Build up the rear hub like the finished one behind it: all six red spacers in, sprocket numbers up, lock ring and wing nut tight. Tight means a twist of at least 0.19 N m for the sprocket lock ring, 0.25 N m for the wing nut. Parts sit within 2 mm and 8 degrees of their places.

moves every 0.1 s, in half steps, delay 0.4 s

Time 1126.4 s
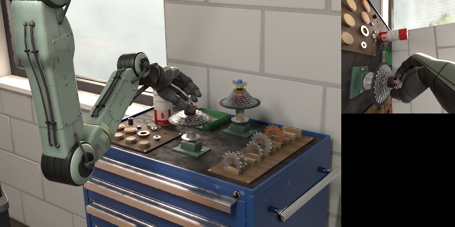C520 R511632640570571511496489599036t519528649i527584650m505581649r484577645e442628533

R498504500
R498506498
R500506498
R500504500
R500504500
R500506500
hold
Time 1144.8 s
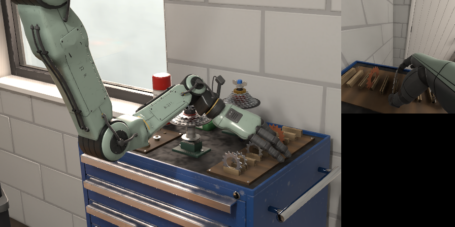C520 R561658623542584535572493431100t518513649i527603651m505661640r481655633e460622554

Ri500491499
Ri500491499
hold
Ri499494500
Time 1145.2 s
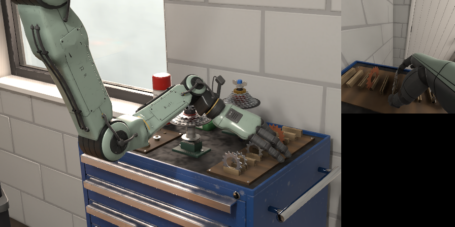C520 R561658623542584535572493431099t518511649i527598650m505661640r481655633e460622554

hold
hold
R500498500
R502494500
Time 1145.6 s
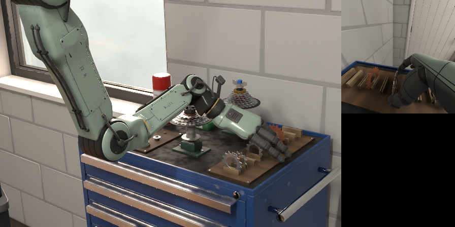C520 R561658623542584535572493431100t518509649i528596649m505661640r481655633e460622554

R502492500
R502490500
R502490500
R502490500
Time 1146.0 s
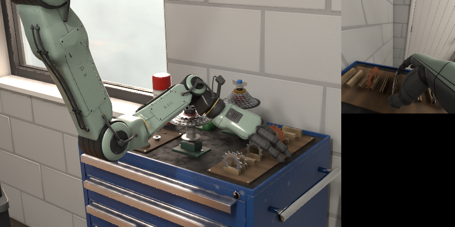C520 R561658623542584535572493431100t518509648i527596650m505661640r481655633e460622554

R500490500
R500492500
R500492500
R500490498
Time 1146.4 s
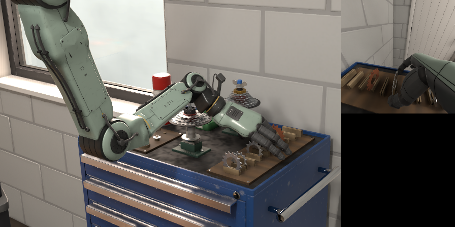C520 R562656623542584535572493431100t518509648i527595650m505661640r481655633e460622554

R498490498
R500492498
R500496500
hold
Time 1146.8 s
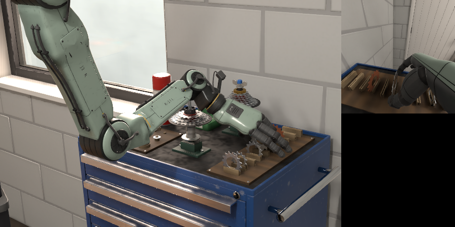C520 R562654623542584535572493431100t518509648i527595650m505661640r481655633e460622555

hold
hold
R500488500
R500476500
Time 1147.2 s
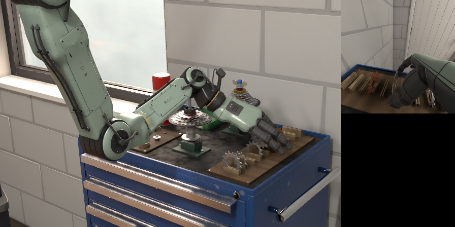C520 R562652623542584535572493431100t518509648i527595650m505661640r481655633e460622555

R500464500498498500500
R498456500496494498500
R494452503490486499500
R491454505484478500500
R491456505484476498500
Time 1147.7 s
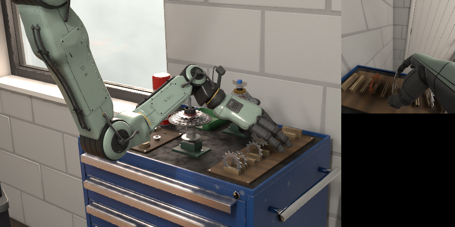C520 R562650623542584535572493431100t518509648i527595650m505661640r481655633e461622555

R491460505484476498500
R491464505484476498500
R491466505484476498500
R491468505486478498500
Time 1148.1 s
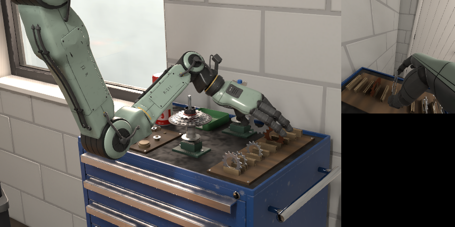C520 R560640623539586533579487440100t518509648i527595650m505661640r481655633e461622556

R489468505486478498500
R487470506484476498500
R487472506483476496500
R485474506483478496500
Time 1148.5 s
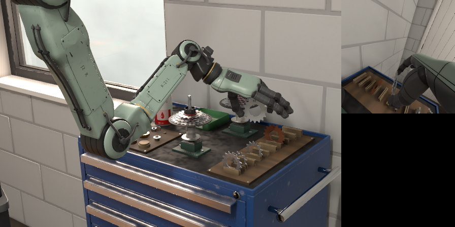C520 R558632624534590528588479458100t518509648i527595650m505661640r481655633e461622556

R481476506483478496500
R481478506483478496500
R479482509483478496500
R477484511483478494500
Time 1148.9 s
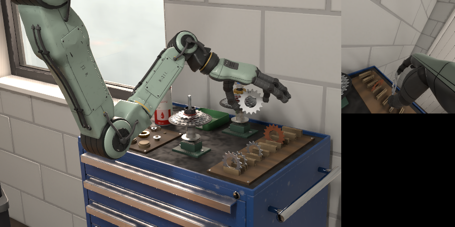C520 R555624626532592522594473480100t518509648i527595650m505661640r481655633e461622556

R477486511483478494500
R477486509483478494500
R477486509485478494500
R475488509485478492500
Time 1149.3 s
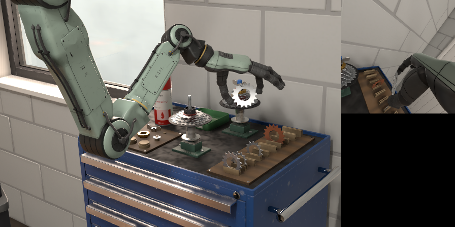C520 R550620627532594515595468500100t518509648i527595650m505661640r481655633e460622556

R473490509483478492500
R475490509483478492500
R475492511483480492500
R473492511483480492500
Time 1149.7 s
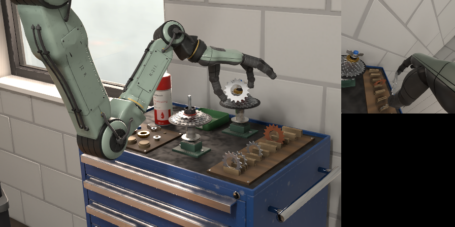C520 R545617629534594509592465518100t518509648i527595650m505661640r481655633e458622556

R473494509483478492500
R473496509485478492500
R473498509485480490500
R471498509483480490500
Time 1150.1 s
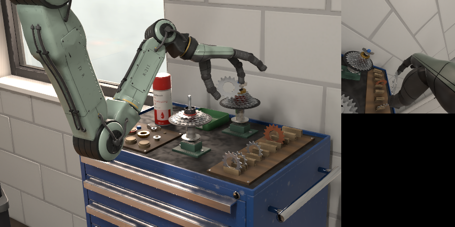C520 R540615631539592502585463538100t518509648i527595650m505661640r481655633e456623555

R471500509483480490500
R471502509484480488500
R471502509484480488500
R473502507484480488500
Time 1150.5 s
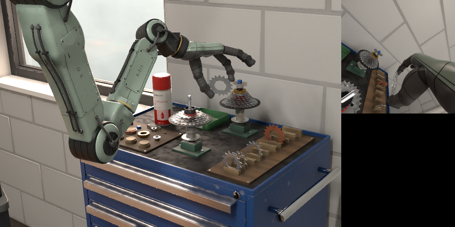C520 R534614633546589497574463556100t518509648i527595650m505661640r481655633e453624554

R475502507484480488500
R475504509484480488500
R475504511484480488500
R477504509484482486500
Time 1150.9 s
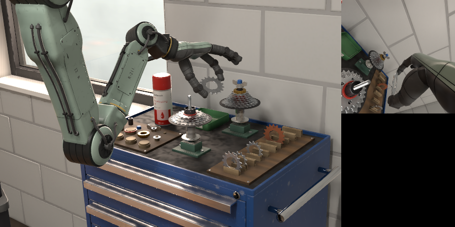C520 R527614636556583493559466573100t518509648i527595650m505661640r481655633e450625550

R477506507484482486500
R477506507484482486500
R479504507484482486500
R478508505484482486500
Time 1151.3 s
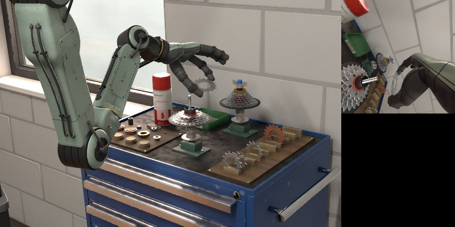C520 R522614638565576493544471585100t518509648i527595650m505661640r481655633e447626548

R480510504486482484500
R478512505486482484500
R480516504486482486500
R488510503491488493500
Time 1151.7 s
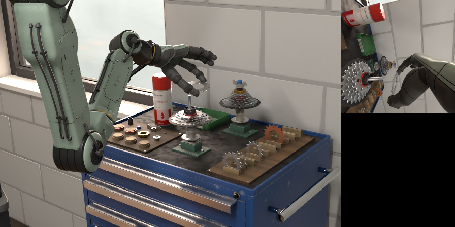C520 R517615639573568493530477593100t518509648i527595650m505661640r481655633e445626545

R496504500498496498500
hold
hold
R498504500498500502500
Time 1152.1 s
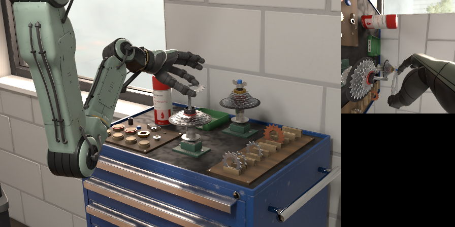C520 R513618640582558497514486598100t518509648i527595650m505661640r481655633e443627540

R496510502496498504500
R495514505495496507500
R495518505493494509500
R496526502495496507500
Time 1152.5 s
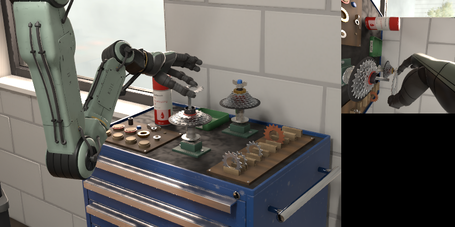C520 R513618640582557497512487598100t518509648i527595650m505661640r481655633e443627539

R498530500
R500528500500500502500
R500526502
R500526502
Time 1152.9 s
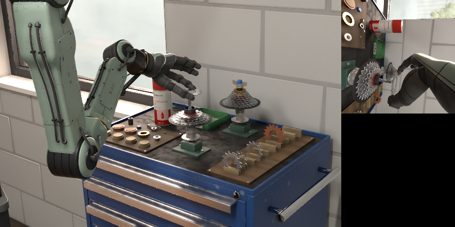C520 R512621641579561497510491599100t518509648i527595650m506661640r481655633e443627540

R500522500
R500516498
R500512498
hold
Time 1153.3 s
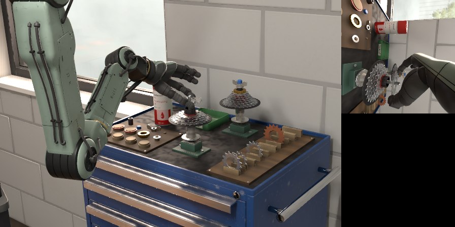C520 R511629642578562497510492599100t518509648i527595650m505661640r481655633e442627538

hold
R500500500
hold
hold
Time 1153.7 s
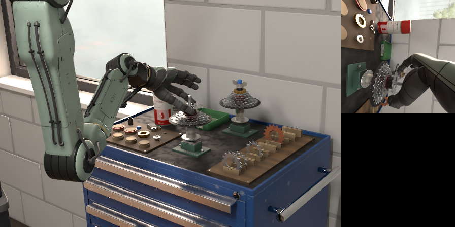C520 R511632642578562497510492599100t518509648i527595650m505661640r481655633e442627537

hold
R498500498
R498500496
hold
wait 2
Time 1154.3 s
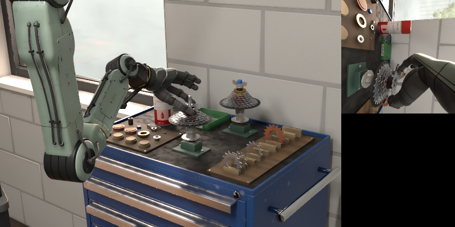C520 R511632642578562497510492599100t518509648i527595650m505661640r481655633e442627536

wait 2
R500502500
R500504500
R500504500
R500504500
R500506500
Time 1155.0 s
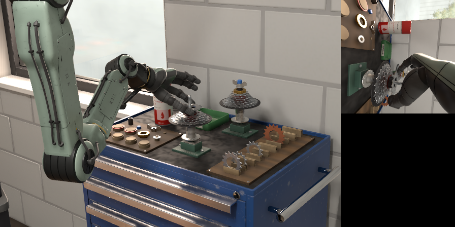C520 R511632641578562497510492599100t518509648i527595650m505661640r481655633e442627536

R500506498
R500504498
hold
R500502500
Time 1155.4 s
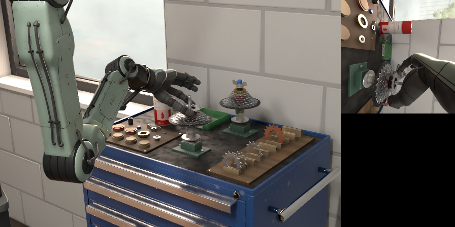C520 R511633641578562497510492599100t518509648i527595650m505661640r481655633e442627536

hold
hold
hold
Rt500502500i500501500
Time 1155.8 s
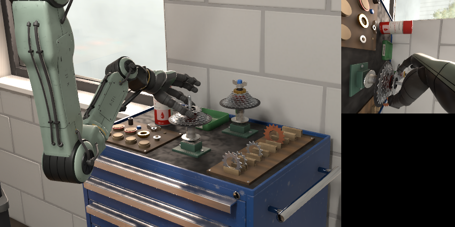C520 R511634641578562497510492599100t518509648i527595650m505661640r481655633e442627535

Rt500501500i500499500
Rt500499500i500501500
hold
Rt500499500i500501500
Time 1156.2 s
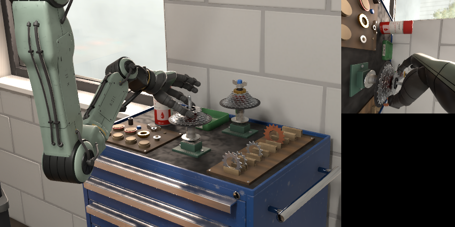C520 R511634641578562497510492599100t518509648i527596650m505661640r481655633e442627535

Rt500498500i500502500m500498501r500498501
Rt501493500i500507500m500483507r502486507
Rt501493500i500510500m500476509r502482509
Ri500511500m500476507r502482508
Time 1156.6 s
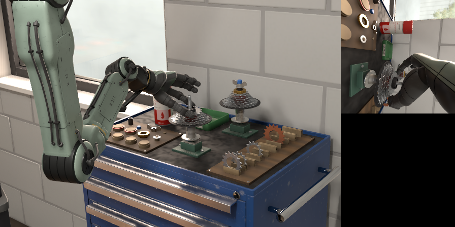C520 R511634641578562497510492599102t518508648i527597650m505661640r481655633e442627535

Rt501497500i500509500m500484503r501486505
Rm500491501r501491503
Rm500495500r501495501
Rm500496500r501496501
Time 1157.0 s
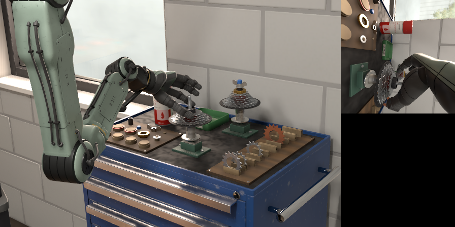C520 R511634641578562497510492599103t519500648i527608650m506636649r483637642e442627535

Rm500496500r500496500
hold
Rm500497500r500497500
R498496498m499497500r500498500
R494488499m499497500r500497500
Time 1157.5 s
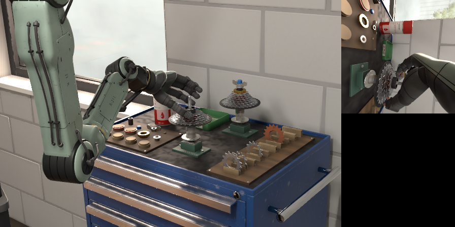C520 R511634641578562497510492599100t520499649i527613650m506624649r484624645e442627535

R490482501m500497500r500497500
R484474502m500497500r500497500
R474478503m500497500r500497500
R464490504m500497500
R461496507r500498500
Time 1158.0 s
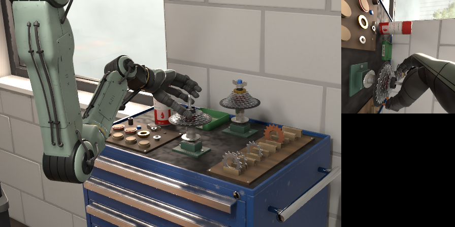C520 R510633641578562497510492599099t520499649i527613650m505621649r484621645e442627535

R462498506m500498500r500497500
R470500505m500497500
R478500503r500497500
R488500501
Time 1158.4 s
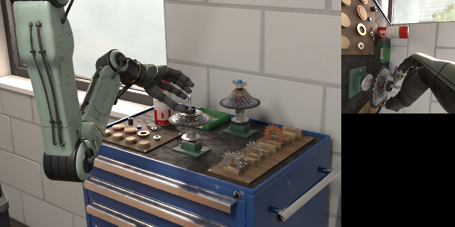C520 R504629642578562497510492599097t520499648i527613650m505617649r484618645e441627536

hold
R500500500
hold
hold
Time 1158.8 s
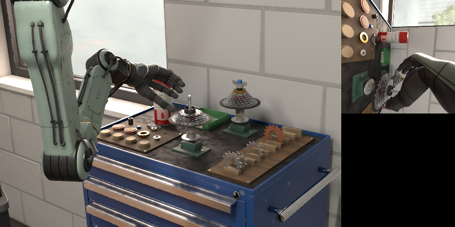C520 R497629643579562497510492599095t520499648i527613650m505614649r484614645e441627537

R495502505t500504500i500497500m500496500r500495500
R489506509t500508500i500493500m500492500r500492500
R482508516500498502500t500511500i500490500m500490500r500490500
R475510523500496502500t500511500i500490500m500490500r500490500
R469514526500496504500t500511500i500490500m500490500r500490500
R467516528500496504500t500509500i500495500m500490500r500495500
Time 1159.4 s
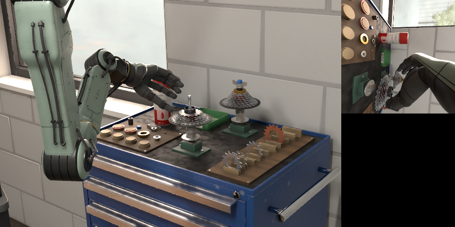C520 R496629644578562497510492599088t520503649i527609650m505610649r484609645e441627537

R467516528500496504500t500503500i500495500m500495500r500495500
R467516528500494504500t500502500i500496500m500496500r500496500
R467516530502494504500t500502500i500498500m500499500
R469514530502496504500t500513499i500493500m500496500
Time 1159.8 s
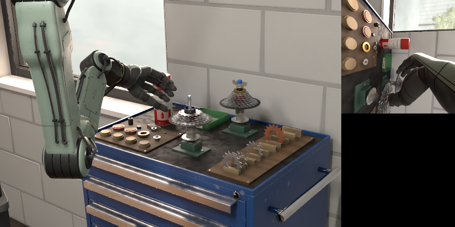C520 R491632649577564499508492599064t520515649i527598650m505598649r484598645e440627539

R467514530500496504500t500501500i501499500m500499500
R467516530500496504500
R467514530502496504500i500502500
R467514530502496504500
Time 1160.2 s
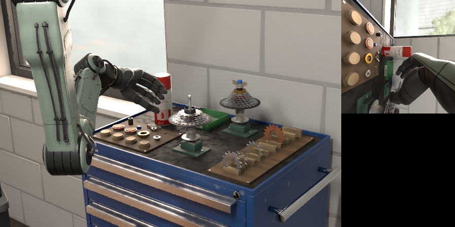C520 R483636657575566503504491600052t520522648i527592650m505593649r484594645e440627544

R467516528500494504500
R469516528500494504500
R469522528502496504500
R471526526502496504500
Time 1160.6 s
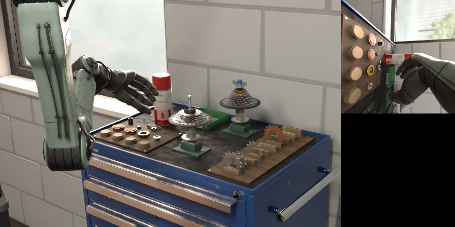C520 R476639663574567505502491600054t520520649i527592650m505592649r484594645e439626547

R472528521500496504500
R474532519500496504500
R476536519
R482538516500498502500
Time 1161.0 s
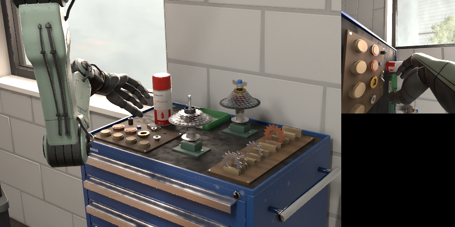C520 R469644670572569508499490599054t520519649i527592650m505592649r484594645e438625551

R486534514500498502500
R487528514502496502500
R489522509
R491514505500498502500
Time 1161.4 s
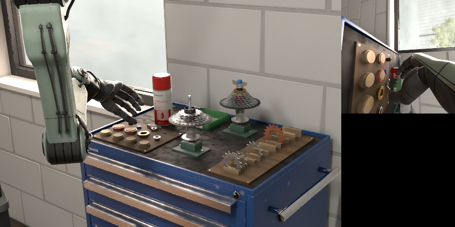C520 R464651674571570509497490599054t520519649i527592650m505592649r484594645e436624554

R494506503
hold
hold
hold
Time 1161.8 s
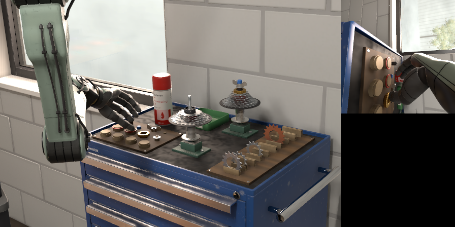C520 R461657677570571511495489599054t520519649i527592650m505592649r484594645e436624556

R502502500
hold
R500504500
R500508500
R500510500
R498510500
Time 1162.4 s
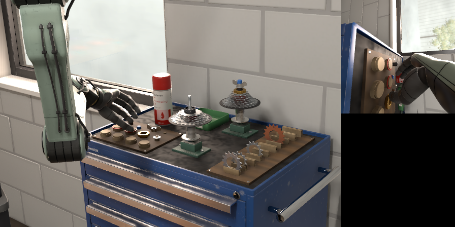C520 R461658677569571511495489599054t520519649i527592650m505592649r484594645e436624556

R498512500
R500510500
R500508500
R500506500
